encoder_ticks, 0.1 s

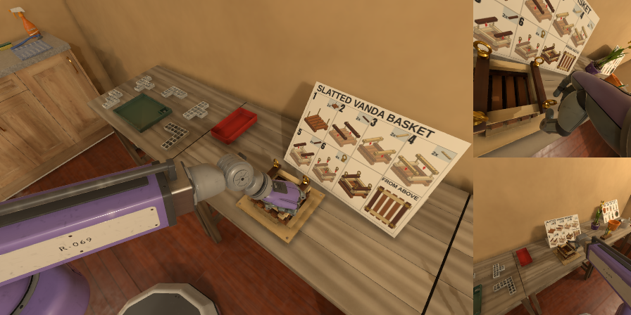R joints 31 77 23 -19 -44 32, 553 -329 885, 0 0 -100, 61 -80 0, 13, tips 17 25 104, 17 70 105, 6 36 86, -8 31 78, -18 32 69. Torso joints 697. Base. Camera 228 -480 1485, 51 45 -73, 54 -83 -14
2397,2927,23,1833,1551,2412,13,17,25,104,17,70,105,6,36,86,-8,31,78,-18,32,69,697,0,0,2048

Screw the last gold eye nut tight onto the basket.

2397,2956,20,1843,1523,2397,14,17,24,104,17,72,105,6,36,86,-9,31,77,-17,32,70,697,0,0,2048
